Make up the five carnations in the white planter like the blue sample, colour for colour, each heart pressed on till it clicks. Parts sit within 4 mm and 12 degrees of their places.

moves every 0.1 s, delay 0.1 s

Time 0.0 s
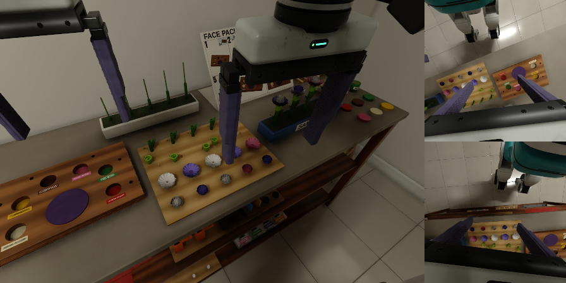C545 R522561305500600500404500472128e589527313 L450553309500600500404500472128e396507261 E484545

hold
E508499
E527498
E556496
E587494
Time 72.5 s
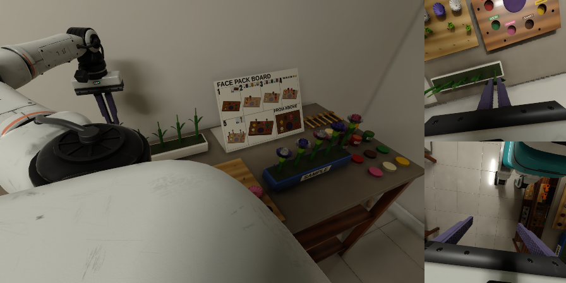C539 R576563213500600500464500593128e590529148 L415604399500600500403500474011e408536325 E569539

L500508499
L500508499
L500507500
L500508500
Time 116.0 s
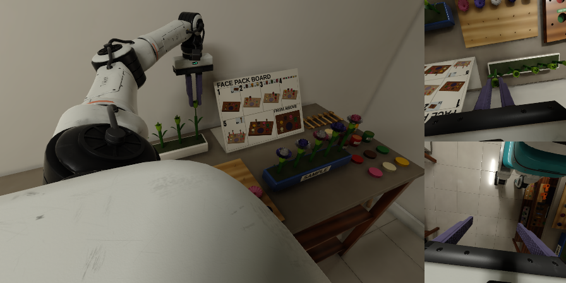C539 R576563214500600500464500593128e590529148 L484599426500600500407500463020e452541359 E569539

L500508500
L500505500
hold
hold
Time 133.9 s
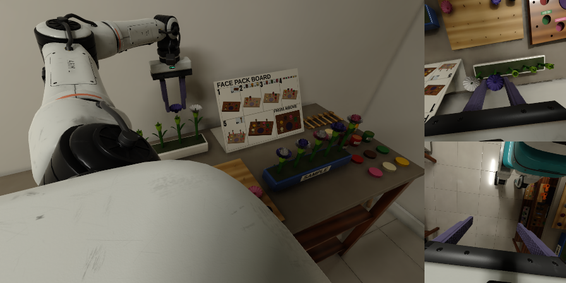C539 R576563213500600500464500593128e590529148 L467600419500600500407500464049e435529350 E569539

hold
L500502500
L500504500
L501506500
L501507500
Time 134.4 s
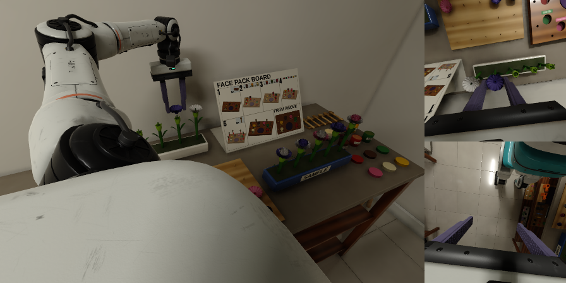C539 R576563214500600500464500593128e590529148 L467601419500600500407500464049e435529351 E569539

L500507500
L500507500
L500504500
hold
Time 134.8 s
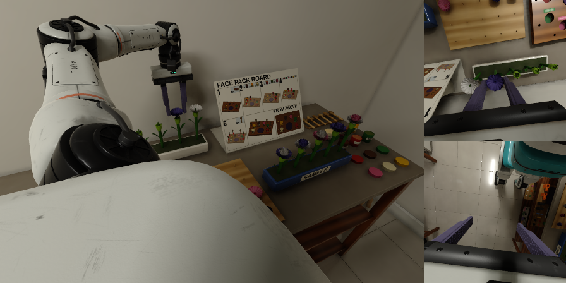C539 R576563214500600500464500593128e590529148 L467604419500600500407500464049e435530351 E569539

hold
L500503500
L500507500
L500508500
L500507500500500500515
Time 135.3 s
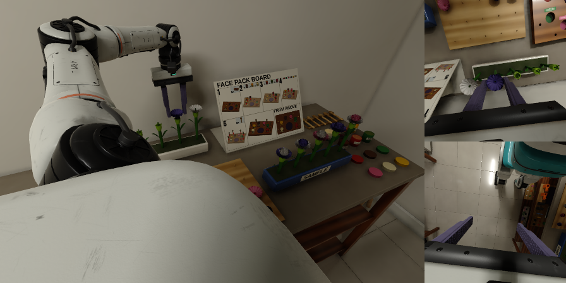C539 R576563214500600500464500593128e590529148 L467606419500600500407500464049e436530351 E569539

L500504500500500500511
hold
L500500500
hold
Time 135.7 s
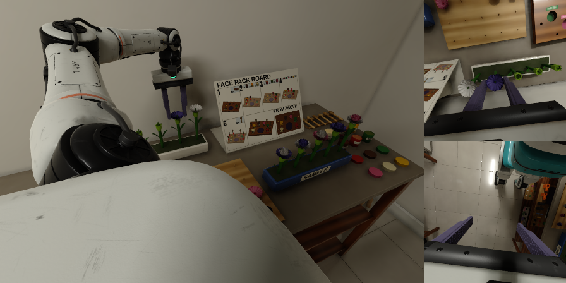C539 R576563214500600500464500593128e590529148 L467608419500600500407500464060e436530351 E569539

hold
hold
hold
L500487500
L502475499500501500500
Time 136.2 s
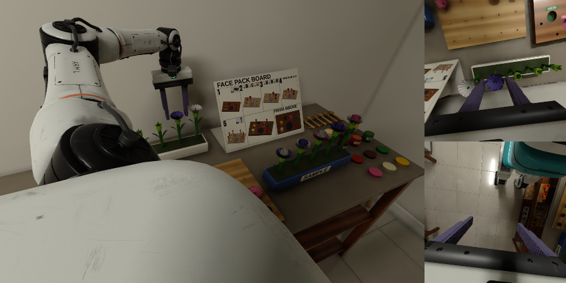C539 R576563213500600500464500593128e590529148 L467607419500600500407500464060e436530351 E569539

L511473490500505500500
L522478480499510500504
L531488474499513500500e495498496
L536498470500515500500e496501498
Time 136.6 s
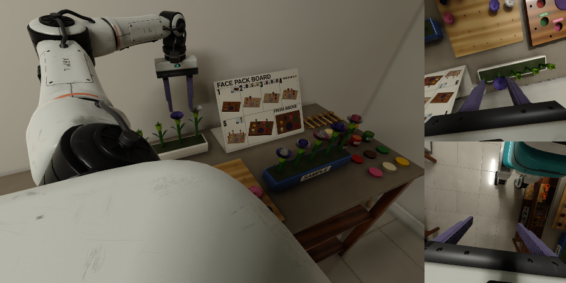C539 R576563214500600500464500593128e590529148 L476596411500600500403500477064e434528349 E569539

L539506469500516500500
L540513470499516499500
L538518470499516499500
L536520469499516500500
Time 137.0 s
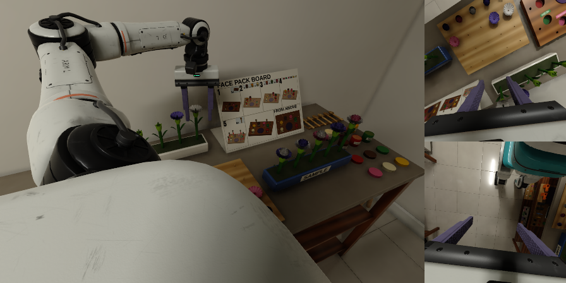C539 R576563214500600500464500593128e590529148 L493601398500600500400500501064e435529350 E569539

L536519469499515500500
L536518470500515499500
L536518469500516499500
L537519468500515499500
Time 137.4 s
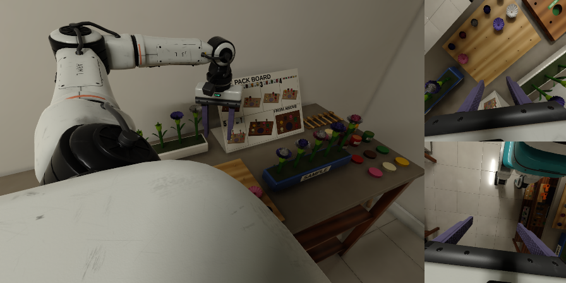C539 R576563214500600500464500593128e590529148 L509610384500600500403500525064e440534354 E569539

L537520468499515500500
L537520468499516500500
L537519470500515500500
L535519472500515499500
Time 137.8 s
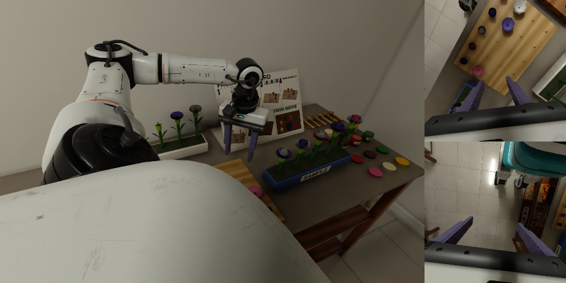C539 R576563214500600500464500593128e590529148 L523617371500600500411500545064e448540358 E569539

L532523475500514499500
L526528479500511500500
L515533488500506500500
L505535496
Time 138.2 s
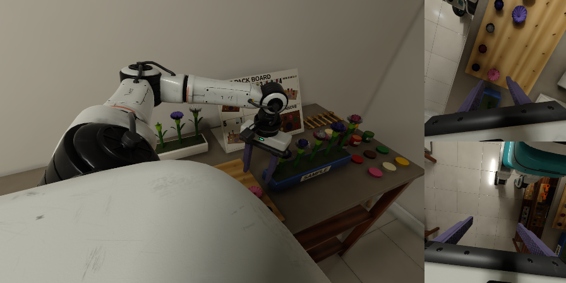C539 R576563214500600500464500593128e590529148 L536631361499600500421500561064e462553360 E569539

L500528500
L499517501
L500508501
hold
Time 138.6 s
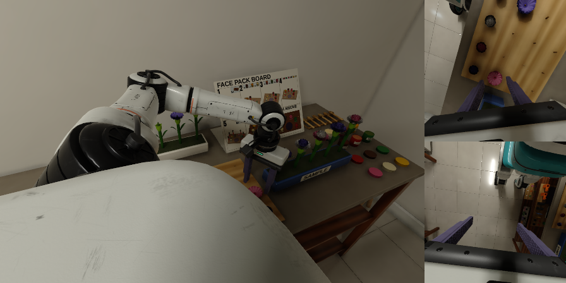C539 R576563214500600500464500593128e590529148 L536639361500600500421500561064e463556360 E569539

hold
hold
L500507500
L500514500
L500515500
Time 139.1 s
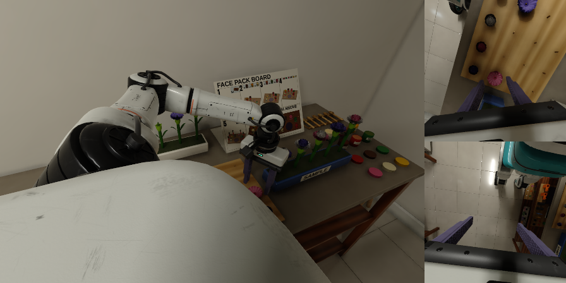C539 R576563214500600500464500593128e590529148 L537641361500600500421500561064e463556360 E569539

L500513500
L500511500
L500508500
L500505500
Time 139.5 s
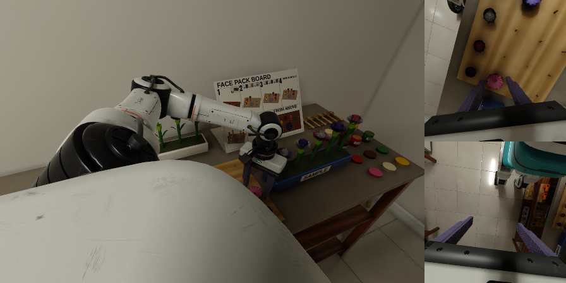C539 R576563214500600500464500593128e590529148 L537647361500600500421500561064e465559359 E569539

hold
hold
L500499500500500500460
L500499500500500500460
L500500500500500500460
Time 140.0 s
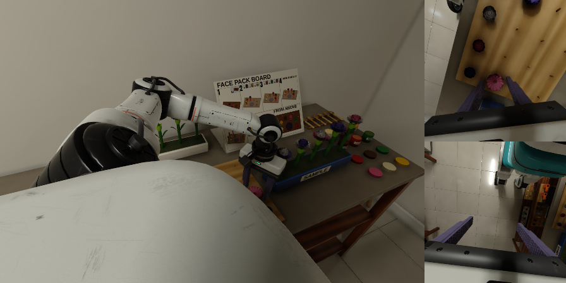C539 R576563214500600500464500593128e590529148 L537648361500600500421500561064e465559359 E569539

L500500500500500500460
L500500500500500500490
L500500500500500500490
L500500500500500500490
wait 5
L500487500
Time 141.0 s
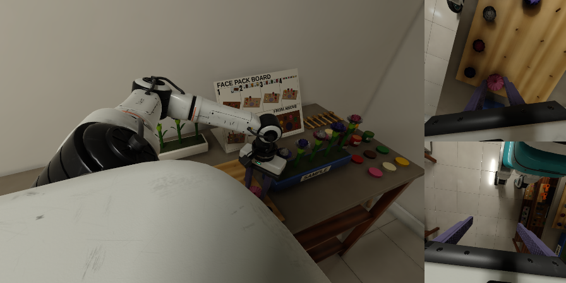C539 R576563214500600500464500593128e590529148 L537648361500600500421500561047e465559359 E569539

L500472500
L499459500
L497452501
L487455508499496500500
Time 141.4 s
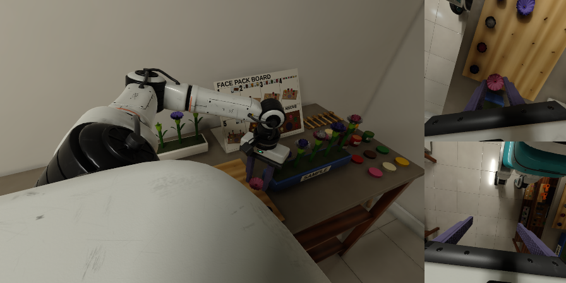C539 R576563214500600500464500593128e590529148 L536631361501600500421500561047e461553360 E569539

L476464515499491500500
L465474520499488500500
L458481523500487501500
L457483525500486501500e467471488
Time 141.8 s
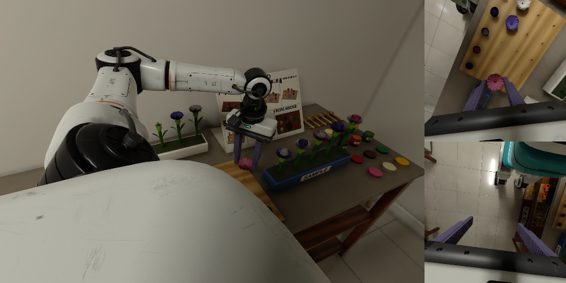C539 R576563214500600500464500593128e590529148 L524619368501600500413501549047e452544359 E569539

L457482525500485500500e468475485
L457482525500485500500e472477484
L457484525500486501500
L458484524500486501500
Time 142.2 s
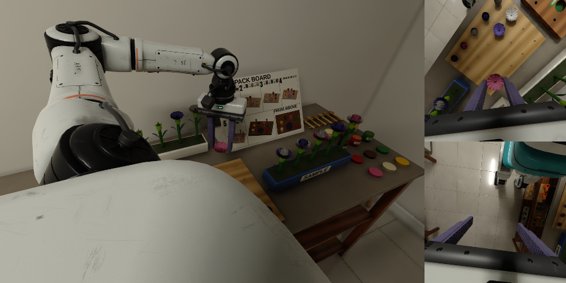C539 R576563214500600500464500593128e590529148 L502610381501600500403501526047e435529350 E569539

L460483524500486500500
L460483525500486500500
L459483526500486501500
L459483527500485501500
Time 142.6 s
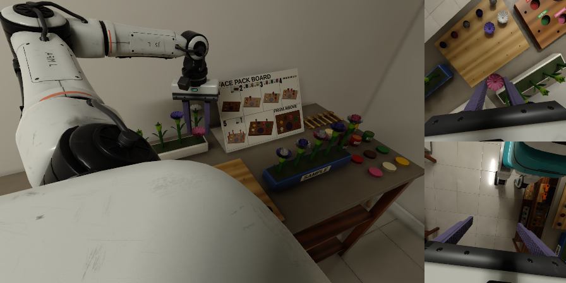C539 R576563214500600500464500593128e590529148 L484603392501600500400501504047e428522344 E569539

L459483527500485501500
L457485526500485500500
L454488525500485500500e494500495
L454492526500485501500
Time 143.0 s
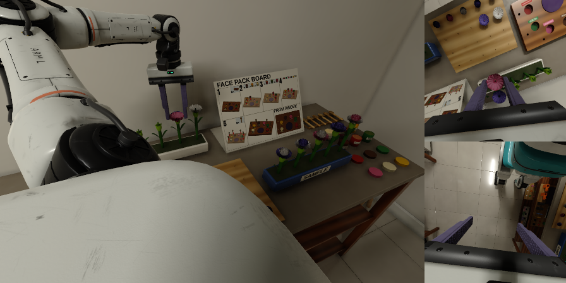C539 R576563214500600500464500593128e590529148 L465596404501600499402501481047e425521341 E569539

L458498525500486501500
L468508519501489501500
L479517512501493501500
L491518506
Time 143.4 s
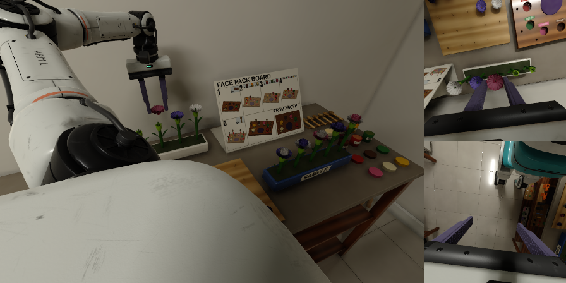C539 R576563214500600500464500593128e590529148 L450599412501600499407501464047e426522342 E569539

L498514502
L500508500
hold
hold
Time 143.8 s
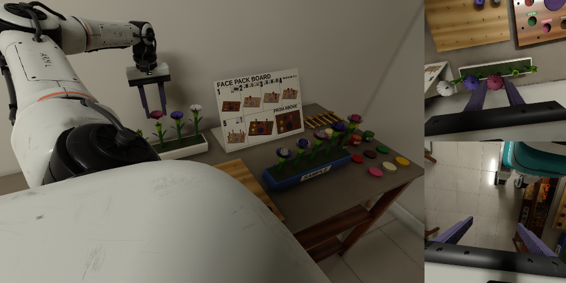C539 R576563214500600500464500593128e590529148 L450603413500600500407500464047e426523342 E569539

hold
L500502500
L499505500
L499507500
L499508500
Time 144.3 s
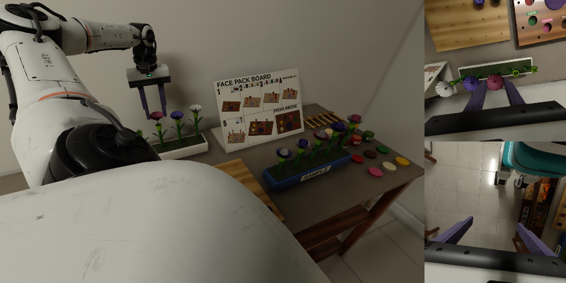C539 R576563214500600500464500593128e590529148 L449604413500600500407500464047e426523343 E569539

L500508500
L500507499
L500504499
hold
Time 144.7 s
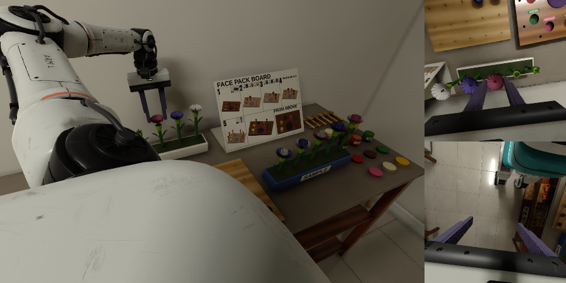C539 R576563214500600500464500593128e590529148 L449607412501600500407501464047e426524343 E569539

hold
L500504499
L500507499
L499507499
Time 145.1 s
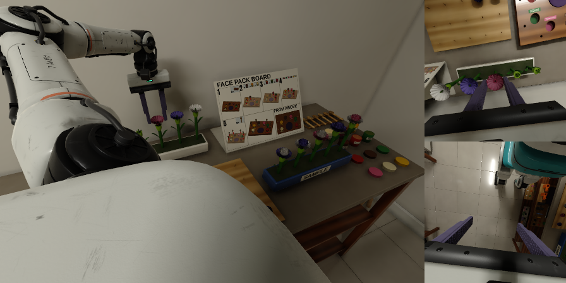C539 R576563214500600500464500593128e590529148 L449609412501600500407501464047e426524343 E569539

L499507499499500501514
L499505499500500501512
L499502499500500500500
hold
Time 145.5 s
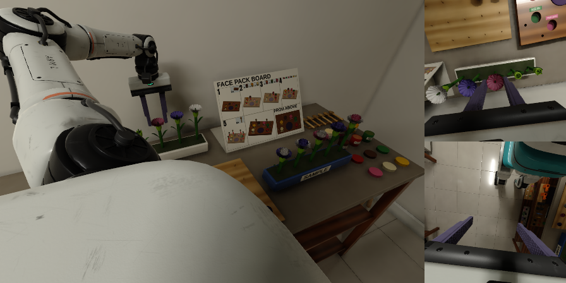C539 R576563213500600500464500593128e590529148 L449611412500600500407500464047e426525343 E569539

hold
hold
hold
hold
L500489500
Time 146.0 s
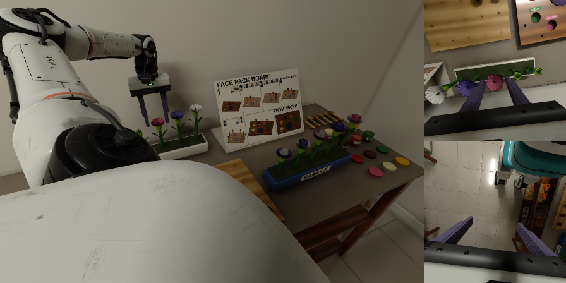C539 R576563214500600500464500593128e590529148 L449611412500600500407500464059e426525343 E569539

L500477500500500500505
L500473499
L500476500
L500486500
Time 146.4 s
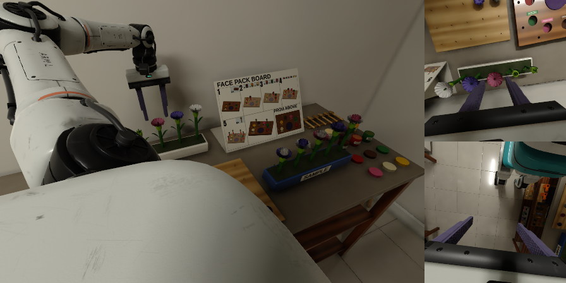C539 R576563214500600500464500593128e590529148 L449601412500600500407500464064e425522342 E569539

hold
hold
hold
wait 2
B497500500
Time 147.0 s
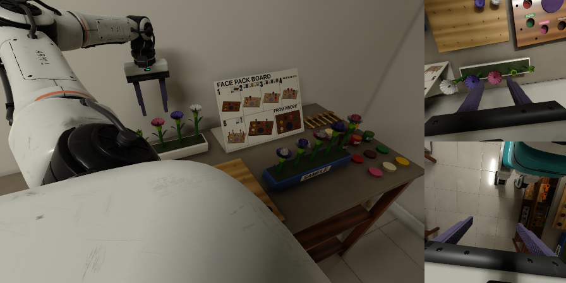C539 R576563214500600500464500593128e590529148 L449599412500600500407500464064e425522341 E569539

B486500501
L500499500 B472500502
B458500503
B449500503
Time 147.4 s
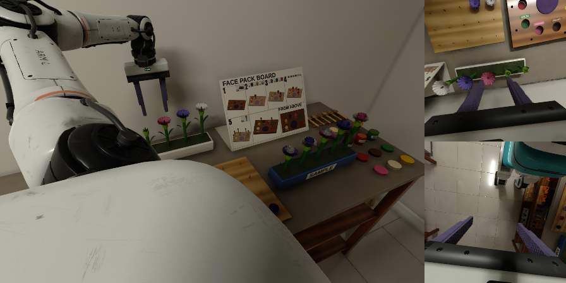C539 R576563213500600500464500593128e590529148 L449599412500600500407500464064e425521341 E569539

B444500503
B443500503
B446500503
B454500503
